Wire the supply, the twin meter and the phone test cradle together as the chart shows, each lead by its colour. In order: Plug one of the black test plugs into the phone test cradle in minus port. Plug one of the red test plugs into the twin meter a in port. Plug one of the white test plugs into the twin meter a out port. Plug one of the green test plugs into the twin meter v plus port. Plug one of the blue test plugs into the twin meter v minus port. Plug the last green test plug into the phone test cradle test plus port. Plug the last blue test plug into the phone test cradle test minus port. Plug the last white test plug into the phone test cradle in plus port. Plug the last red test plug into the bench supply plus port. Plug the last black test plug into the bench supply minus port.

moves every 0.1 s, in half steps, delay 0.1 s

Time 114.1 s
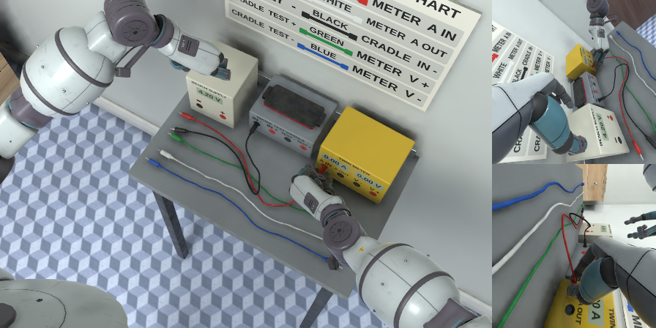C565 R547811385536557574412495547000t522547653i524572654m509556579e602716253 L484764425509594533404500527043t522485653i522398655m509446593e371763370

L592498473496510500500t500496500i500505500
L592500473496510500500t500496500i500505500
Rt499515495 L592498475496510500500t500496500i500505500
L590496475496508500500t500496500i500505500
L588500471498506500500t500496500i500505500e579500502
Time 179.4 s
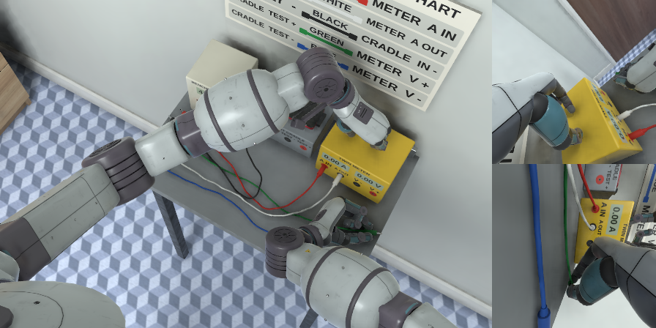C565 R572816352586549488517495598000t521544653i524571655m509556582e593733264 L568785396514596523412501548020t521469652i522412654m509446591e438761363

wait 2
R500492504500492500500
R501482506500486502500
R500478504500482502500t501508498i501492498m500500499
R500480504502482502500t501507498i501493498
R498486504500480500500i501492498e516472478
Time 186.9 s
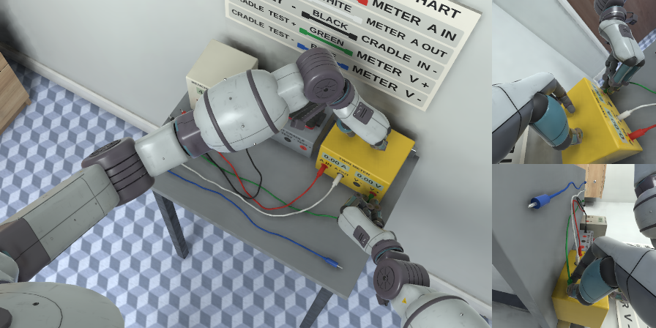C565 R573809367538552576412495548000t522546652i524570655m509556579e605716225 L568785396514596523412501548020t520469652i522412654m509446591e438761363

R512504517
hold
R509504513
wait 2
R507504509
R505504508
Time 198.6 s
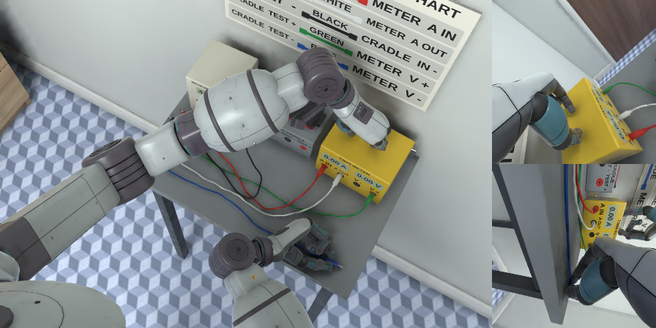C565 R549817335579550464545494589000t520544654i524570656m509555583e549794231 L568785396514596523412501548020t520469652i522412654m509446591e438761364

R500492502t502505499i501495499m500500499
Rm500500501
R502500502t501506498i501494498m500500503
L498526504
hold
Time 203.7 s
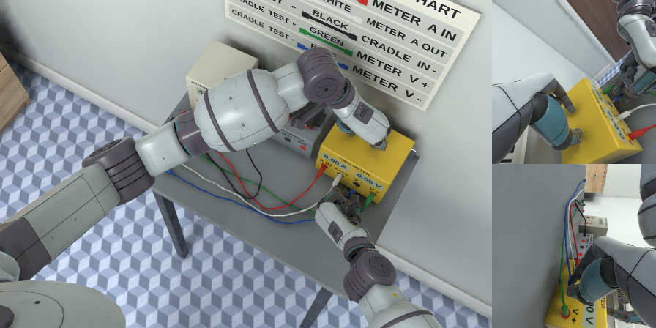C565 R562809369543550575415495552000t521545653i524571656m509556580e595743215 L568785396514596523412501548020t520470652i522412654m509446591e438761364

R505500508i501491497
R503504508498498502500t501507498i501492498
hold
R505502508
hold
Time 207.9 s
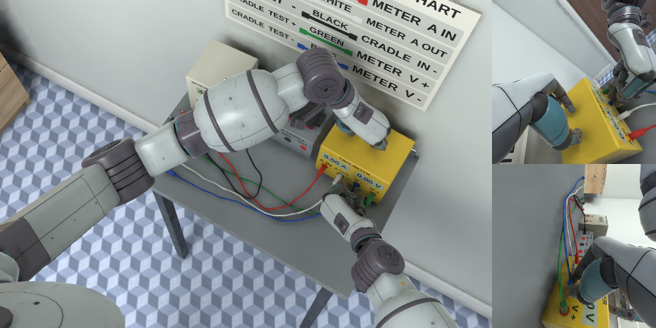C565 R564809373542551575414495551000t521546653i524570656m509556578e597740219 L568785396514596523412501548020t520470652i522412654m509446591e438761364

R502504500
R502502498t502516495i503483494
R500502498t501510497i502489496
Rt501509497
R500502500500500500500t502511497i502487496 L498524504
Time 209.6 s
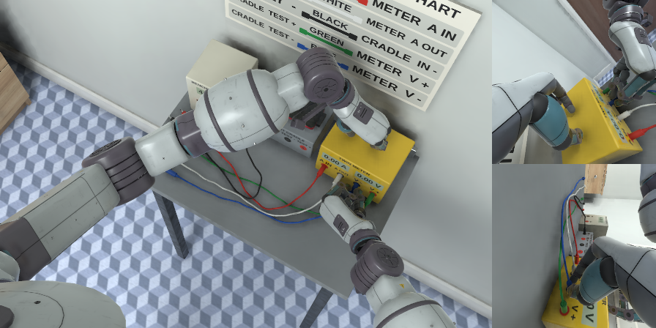C565 R564809373542551575414495551000t520545653i524572655m509556578e597741218 L568785396514596523412501548021t520470652i522412654m509446591e438761364

Rt500493500i499508499m500498503
Rt500494500i499506499m500499505
Rt500497501i499503500m500498506
Rm500500508
Rt501501500i500499500m500500505
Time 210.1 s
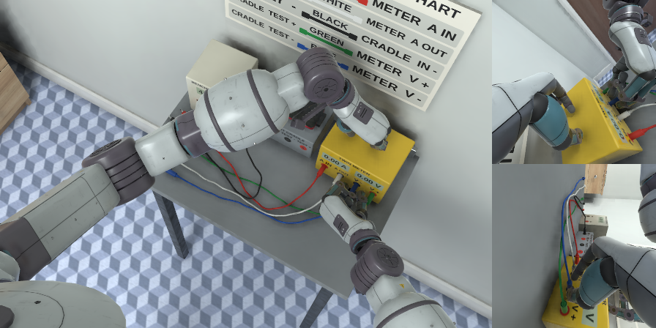C565 R564809373542551575414495551007t520539653i523578655m509553586e597741219 L568785396514596523412501548021t520470652i522412654m509446591e438761364

hold
Ri500499500m499500503
hold
Rm500500503 L498520504
R500496500m500501503 L498502504
R498488496 L498484504
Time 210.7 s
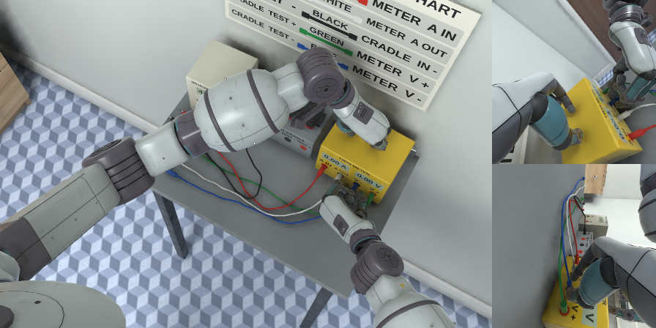C565 R564809373542551575414495551005t521540653i523577655m509554591e597740218 L568785396514596523412501548021t520470652i522411654m509446591e438761364

R497482494 L498478502502496502500m500500501
R495480492 L496480498504492500500t500502500i500499500m500500502
R493482491 L489492495506488497500
R493482491500496500500 L483496496510484497500
R495482492500492500500 L475500494510482497500
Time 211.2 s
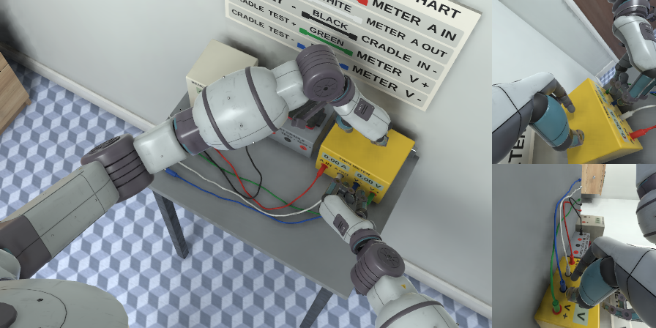C565 R563803371542551575414495551006t521540653i523577655m508555593e598736217 L566781397512596527409500542025t522474653i522410654m509446592e435762364

R497480492500490500500 L469498495510482495500t500499500i500501500
R495478490500488500500 L459500496510482495500t500497500i500502500
R493476491500488500500t500498500i500501500 L453502493512482497500t501489499i501510499m500500497
R493474491500488500500 L443502492512480497500t500499500i500501500m500500501
R493476493500486500500i500502500 L437500490512480495500t500495499i501505499m499500500
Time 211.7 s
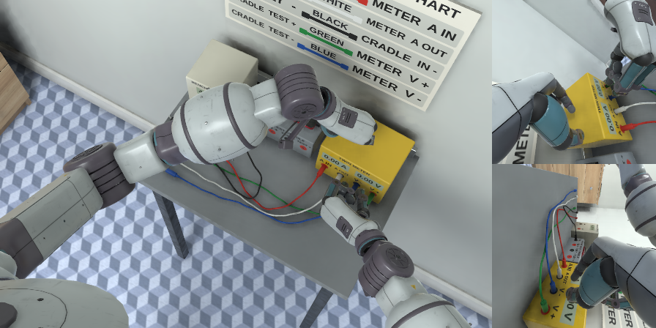C565 R561797369534550579410495542007t521539653i523577655m508555593e602726216 L556780396510592538403500526017t522468652i523416654m509446591e422770363

R496476496500486500500t500498500 L433500493512478495500t500488498i501512498m500500497
R496478500500486500500 L431502493514476497500t499501501i499500501m500500501
R498480502500486500500t500498500i499502500 L433502493514476497500t500498500i500502500m500500501
R502482502500488500500 L439502492514476497500t499506501i499494501m500500503
R500482502498488502500t500498500i499502500 L445502493514474501500t500503501
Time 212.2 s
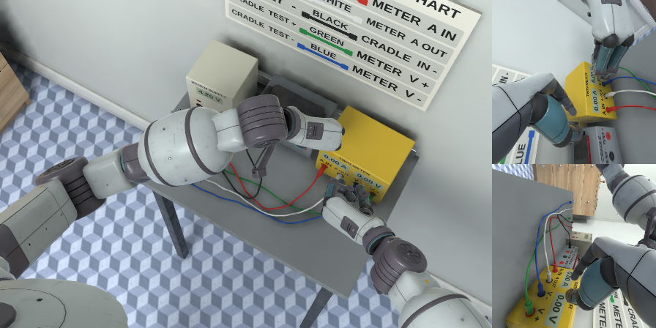C565 R560790368524549583405495531011t521536653i523580655m508555593e605714219 L537779394505586551400503505011t522464652i523419654m509446592e406779358

R500484502498488502500i500502500 L453502491514474503500t500502501i500498501
R500484502500490500500t501498500i500502500 L457502492513472505500t500497500i500503500m500500499
R500488502500490500500 L457506494513472507500t500498500i500501500m500499500
R500486504498490500500t500498500i499502500 L457508494513472507500t500498500i500501500
R501488506498492500500 L457512494513472509500t501493499i501506499m500500498
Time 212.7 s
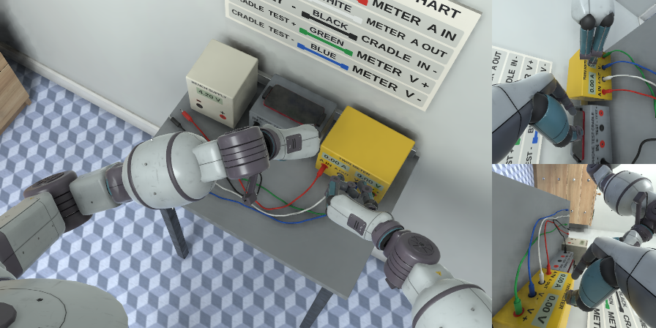C565 R560786369516549585402495521014t522534653i523582655m508555593e607705223 L524780393490579560402502481013t521465653i523418655m509446592e402784353

R501490506500492500500i500501500 L459514494513472509500t500499500i500501500m500500501
R502492504500494500500 L461516494513472507500t500498500i500502500m500500501
R502494502498496500500 L463518494511474507500t500491498i501509498m500500498
L463520496511474507500t499500500i500501500m499500500
R500500500500500500500 L465522495511476507500t500498500i500502500m499500500
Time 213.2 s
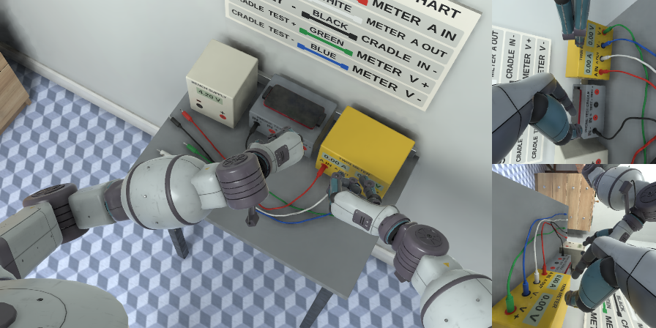C565 R560783370511550586401495516016t521533653i523583655m508555593e607701225 L512783391471572563410500457001t522457652i524426653m509446591e401788348

L469524495511476507500t501494498i501506498m500500497
L472520497511478507500t500502501i500499501m500500501
L472518497509478507500t500496499i500503499m501500500
L474518497509480507500t499505502i499495502m500500503
L476520496509480505500
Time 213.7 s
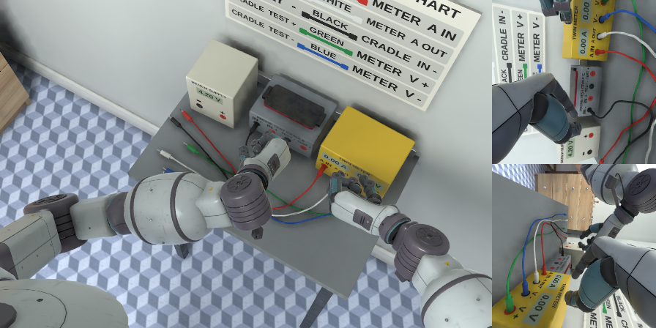C565 R560783370511550586401495516016t521533653i523583655m508555593e607702225 L503788390454565561420501439000t522456652i524427653m509446592e401791344

L478520498509482505500
L480518498509482505500
L482516498507484505500
L482518498507484505500e508512479
L482516498506484503500e509518471
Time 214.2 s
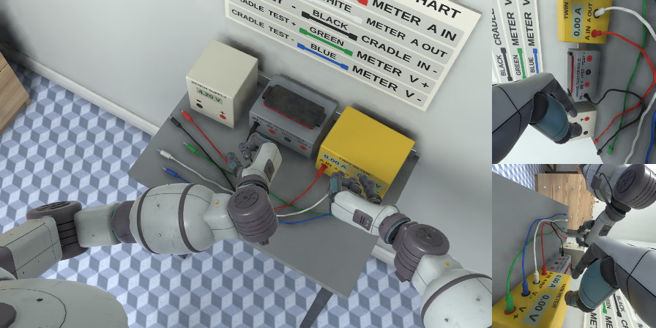C565 R560783370511550586401495516016t521533653i523583655m508555593e607702225 L496792389442558557431502428005t521460653i523423655m508446593e402793340

L486516497506486503500e509518471
L492508499
L496502498502496502500
hold
L500502500
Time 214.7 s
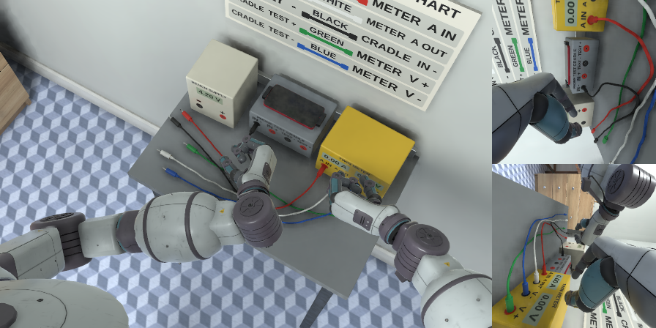C565 R560783370511550586401495516016t521533653i523583655m508555593e607702225 L493794389436555554438504422005t521460653i523423655m508446593e403795336

hold
hold
hold
R498498498
hold
hold
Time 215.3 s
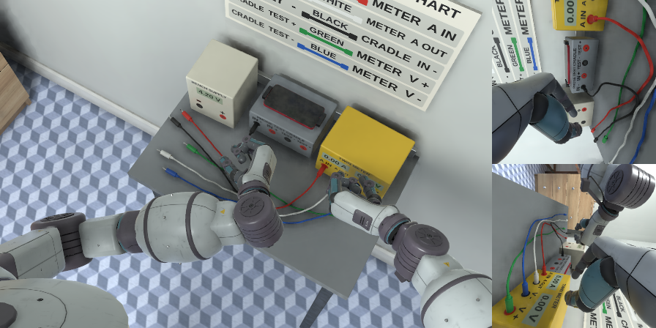C565 R559783370511550586401495516016t521533653i523583655m508555593e607701225 L494794389436555554438504422005t521460653i523423655m508446593e403795336

hold
L491506507e494512480
L481512512e488522461
L475514514502498502500e486524455
L474512517e484520459
L470518517502498502500
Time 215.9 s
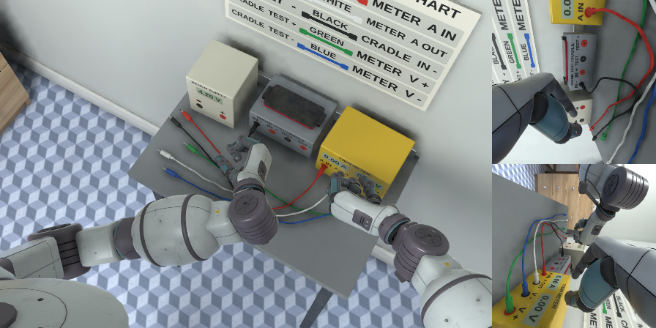C565 R559783369511550586401495516016t521533653i523583655m508555593e607701225 L490797392435554553438504421005t521460653i523423655m508446593e401800328

L466522517502498502500
L464524522502498502500
L462526524502498502500
L460526524502498502500
L460526522502498502500
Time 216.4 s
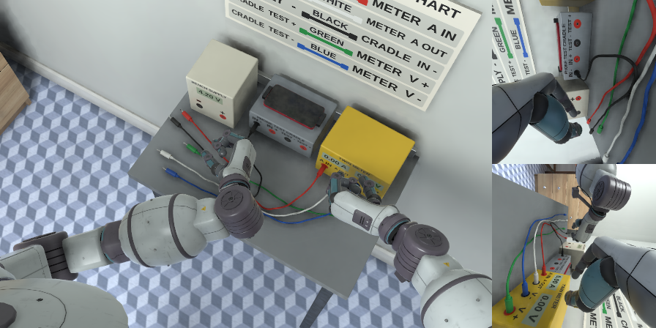C565 R559783370511550586401495516016t521533653i523583655m508555593e607701225 L480803397433553553440504420005t521460653i523423655m508446593e391801327

L462526524502498502500
L464526524
L466524523502500502500
L470522523
L472522521
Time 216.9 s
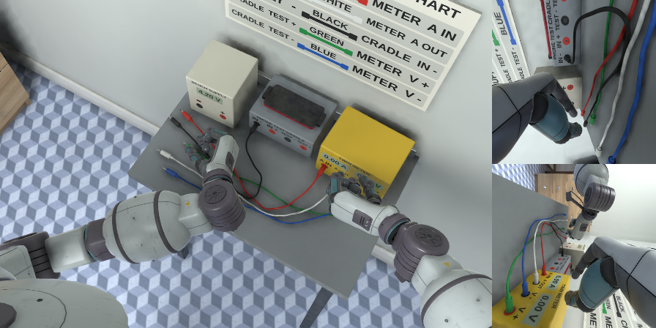C565 R559783370511550586401495516016t521533653i523583655m508555593e607701225 L470809403432551553441505420005t521460653i523423655m508446593e382800326

L475522516500502500500e469494507
L477520514
L479516514502502502500
L489508507
L496502502500500500500
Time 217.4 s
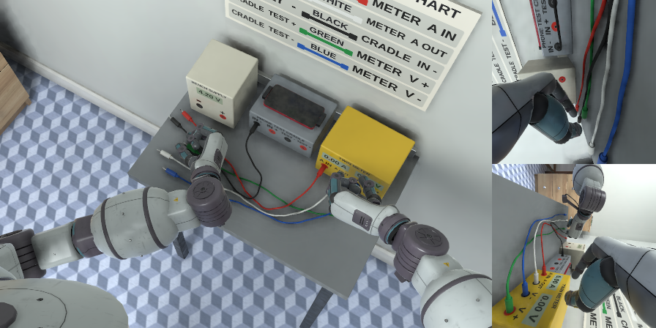C565 R559783370511550586401495516016t521533653i523583655m508555593e607701225 L464814407432549554440505420005t521460653i523423655m508446593e376799327

L500500500
hold
hold
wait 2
L498498500
hold
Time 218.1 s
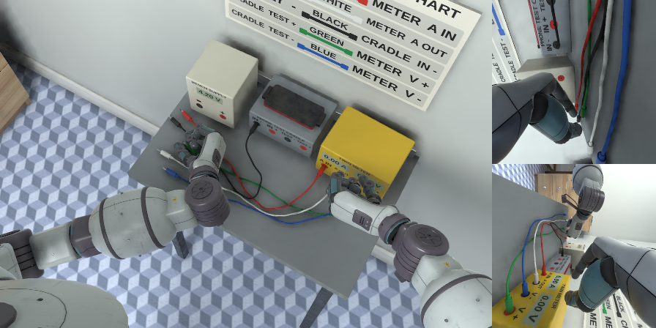C565 R559783370511550586401495516016t521533653i523583655m508555593e607701225 L464814408432550554440505420005t521460653i523423655m508446593e376799327

hold
hold
L502504500
L502508500
L502510500
L502510502
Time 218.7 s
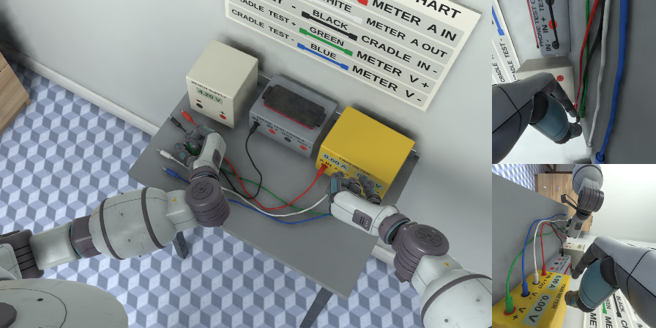C565 R559783369511550586401495516016t521533653i523583655m508555593e607701225 L464815408432550554440505420005t521460653i523423655m508446593e376799327

L502510502
L502510500
L504508500
L504504500
L506502497
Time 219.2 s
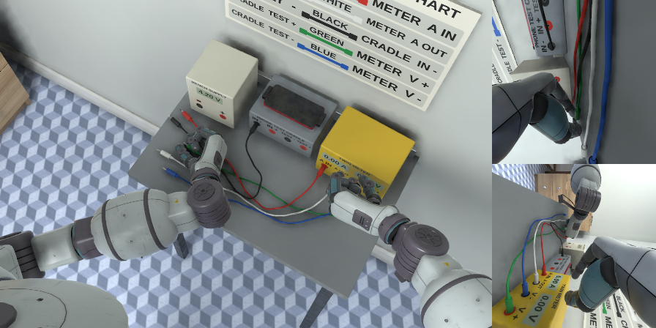C565 R559783369511550586401495516016t521533653i523583655m508555593e607701225 L465818408432550554440505420005t521460653i523423655m508446593e377799326

L506502495
L506502495
L508502495i500501500
L509500493
L509500493
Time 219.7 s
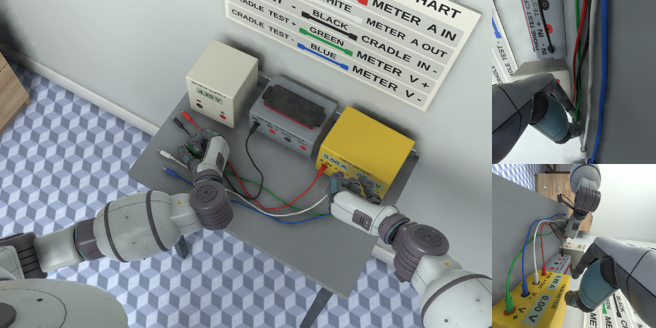C565 R559783369511550586401495516016t521533653i523583655m508555593e607701225 L466818406432550554440505420005t521460653i523423655m508446593e378800326

L509500493
L510502495
L510502495i500500499
L510502495
L509502493
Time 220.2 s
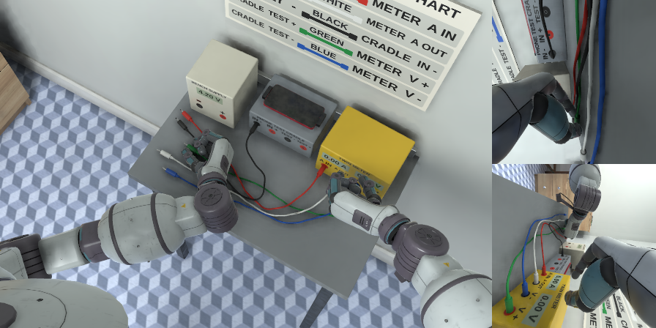C565 R559783369511550586401495516016t521533653i523583655m508555593e607701225 L469818405432550554440505420005t521460653i524424654m508446593e380801325

L507502493
L507502493
L508502495
L506504495
Li500501501
